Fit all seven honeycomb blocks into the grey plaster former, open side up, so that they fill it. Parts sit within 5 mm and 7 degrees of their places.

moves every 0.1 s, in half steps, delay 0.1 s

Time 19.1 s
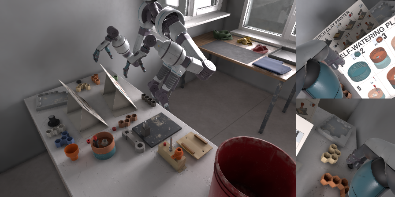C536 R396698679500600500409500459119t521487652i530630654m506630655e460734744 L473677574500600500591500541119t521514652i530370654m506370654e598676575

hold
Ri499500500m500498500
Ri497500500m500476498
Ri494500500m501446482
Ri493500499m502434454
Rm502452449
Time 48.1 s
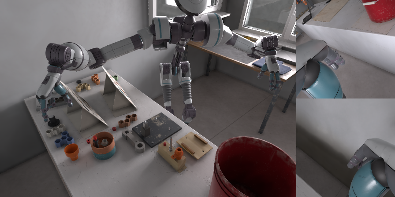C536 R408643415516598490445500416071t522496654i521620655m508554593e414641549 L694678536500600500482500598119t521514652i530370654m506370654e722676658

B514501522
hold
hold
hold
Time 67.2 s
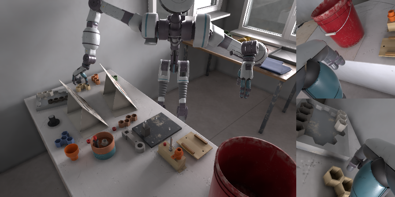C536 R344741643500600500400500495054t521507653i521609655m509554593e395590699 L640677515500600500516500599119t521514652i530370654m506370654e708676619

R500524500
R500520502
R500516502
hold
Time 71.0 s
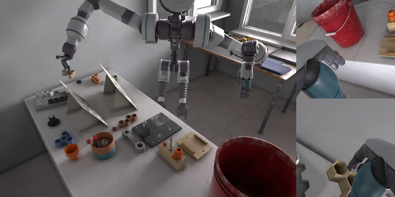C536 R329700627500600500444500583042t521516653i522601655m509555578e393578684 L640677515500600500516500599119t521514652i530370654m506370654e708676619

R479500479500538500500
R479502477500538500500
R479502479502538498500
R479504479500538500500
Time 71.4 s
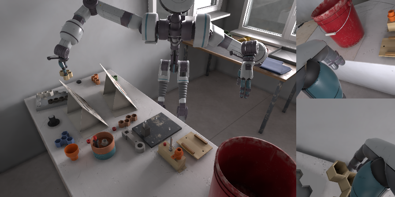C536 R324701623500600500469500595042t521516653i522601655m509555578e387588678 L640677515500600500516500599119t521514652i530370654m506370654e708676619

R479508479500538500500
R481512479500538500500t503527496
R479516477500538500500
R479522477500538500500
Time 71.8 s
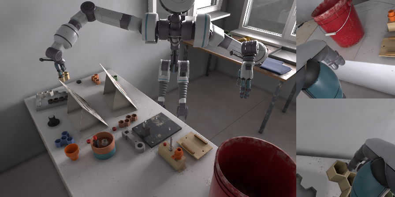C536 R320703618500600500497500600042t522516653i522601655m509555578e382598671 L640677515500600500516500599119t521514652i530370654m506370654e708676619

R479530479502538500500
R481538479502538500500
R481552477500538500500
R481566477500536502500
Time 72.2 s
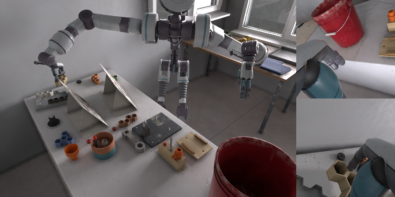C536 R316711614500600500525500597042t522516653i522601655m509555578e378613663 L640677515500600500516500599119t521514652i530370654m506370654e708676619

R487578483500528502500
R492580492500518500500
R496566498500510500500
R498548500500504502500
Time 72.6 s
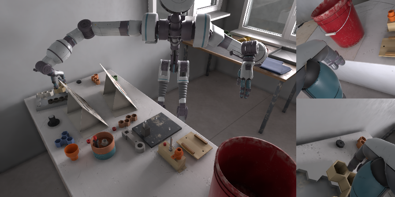C536 R314727611501600500539499592042t522516653i522601655m509555578e377626655 L640677514500600500516500599119t521514652i530370654m506370654e708676619

R498524500
hold
hold
hold
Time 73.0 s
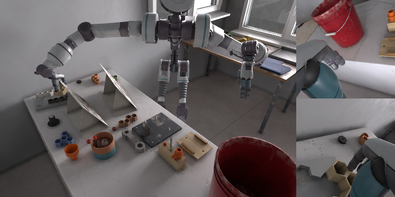C536 R313730611500600500540500592042t522516653i522601655m509555578e377628654 L640677515500600500516500599119t521514652i530370654m506370654e708676619

R498504502498500500500
R496508502498500498500
R496510502498500498500
R496510500498500498500
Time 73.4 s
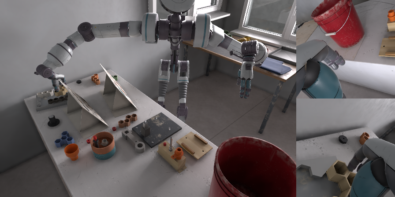C536 R313732611501600499540500592042t522516653i522601655m509555578e377629654 L640677515500600500516500599119t521514652i530370654m506370654e708676619

R498510500
R500510500
R502510500
R502510500
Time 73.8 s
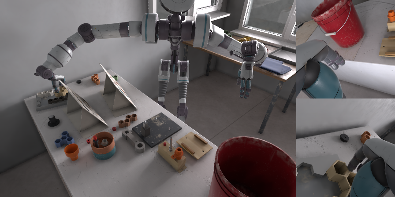C536 R313734611502600499540501592042t522516653i522601655m509555578e377631653 L640677515500600500516500599119t521514652i530370654m506370654e708676619

R502514498
R500516498
R500516500
R500514500
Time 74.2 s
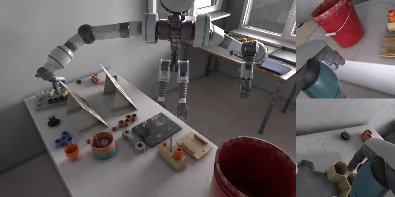C536 R313738611502600499540500592042t522516653i522601655m509555578e377633652 L640677515500600500516500599119t521514652i530370654m506370654e708676619

R500512500
R500512500
R500512502
R502514502
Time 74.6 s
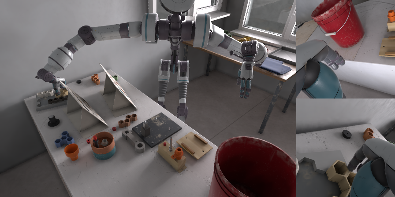C536 R313741611502600499540501592042t522516653i522601655m509555578e377635651 L640677515500600500516500599119t521514652i530370654m506370654e708676619

R502514500
R502514500
R500512502
R500508502
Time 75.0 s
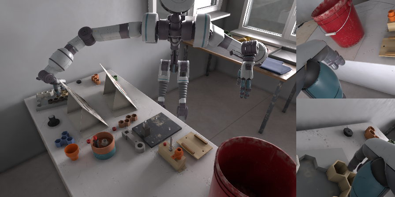C536 R313744611502600499540501592042t522516653i522601654m509555578e377637650 L640677515500600500516500599119t521514652i530370654m506370654e708676619

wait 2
Rt501527496i503474496
hold
R500508500t501520498i502480498
Rt500507500i500493500
Rt501500500i500501500
Rt500499500
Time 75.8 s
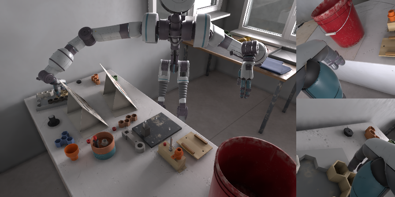C536 R313744611501600499540501592045t522514653i521602654m509555578e377637650 L640678515500600500516500599119t521514652i530370654m506370654e708676619

hold
Rt500499500i501500500
R500502500t500498500i501503500
Rt500494500i501507500m500499504
Rt499492499i500509500m500500507
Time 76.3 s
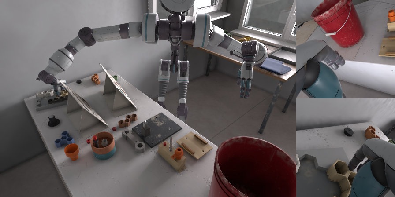C536 R313744611502600499540500592049t522511653i522605654m509555579e377637650 L640677515500600500516500599119t521514652i530370654m506370654e708676619

Rt500495500i500508500m500501509
Rt500499500m500500508
Ri500502500m500500506
R500498500m500499505
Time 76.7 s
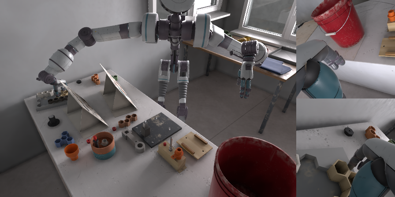C536 R313744611502600499540500592057t522506653i522613654m509555590e377637650 L640677515500600500516500599119t521514652i530370654m506370654e708676619

R500480500i499500500
R502458504i500498500
R507440514500496500500i500496500
R519436529500492498500
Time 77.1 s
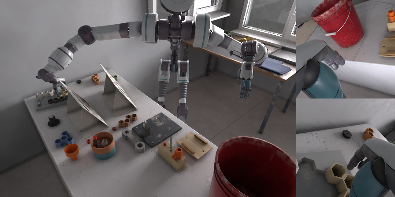C536 R314737612501600499539501592055t522507653i521611654m509554593e377631653 L640677514500600500516500599119t521514652i530370654m506370654e708676619

R538446548498484496500
R555462565498478494500e511392559
R566474575498476492500e517396557
R566482575498476492500
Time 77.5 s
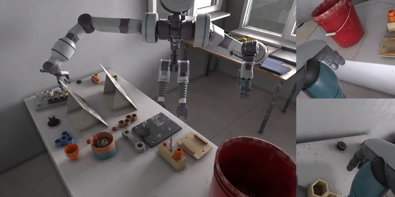C536 R324728624504600498525501597055t522507653i522609654m509554593e379609665 L640677514500600500516500599119t521514652i530370654m506370654e708676619

R568490575498474492500
R567492573498474492500
R566496575500474490500
R564496575500474492500
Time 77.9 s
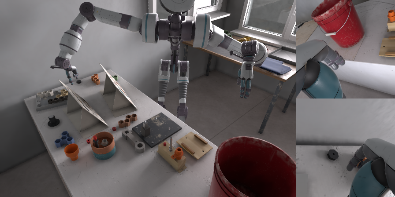C536 R338727640509600499507500600055t522507653i522609654m509554593e384592672 L640677515500600500516500599119t521514652i530370654m506370654e708676619

R564496577500474492500e527438531
R568498579500474492500e529444529
R566502577500476492500e527448523
R566506577502476494500e525454515
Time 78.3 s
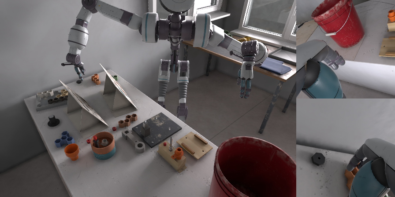C536 R352727657514599501488500599055t522507653i522609654m509554593e390580678 L640678515500600500516500599119t521514652i530370654m506370654e708676619

R564508575502474494500e521458513
R566514575502474494500
R561518571502478494500
R555520563502480494500
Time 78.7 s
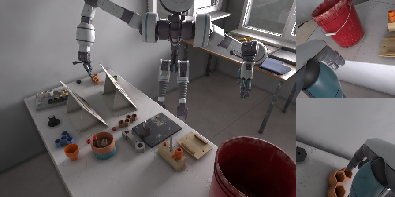C536 R365729673517598505470500595055t522507653i522609654m509554593e394572680 L640677515500600500516500599119t521514652i530370654m506370654e708676619

R540524544502486496500
R523524525500492498500
R510516510
R504506504500498500500
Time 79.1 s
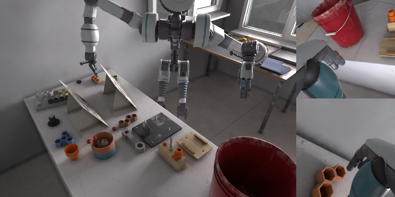C536 R371734679518598507463500593055t522507653i522609654m509554593e393573679 L640677515500600500516500599119t521514652i530370654m506370654e708676619

hold
hold
R496512498500502500500t500499500i500501500
R494524498t500498500i500502500
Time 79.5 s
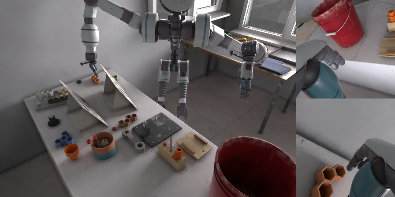C536 R371735679518598507463500593055t522506653i522610654m509554593e393573678 L640677515500600500516500599119t521514652i530370654m506370654e708676619

R494530500
R496528500502502500500
R500528500
R500528500e490528500
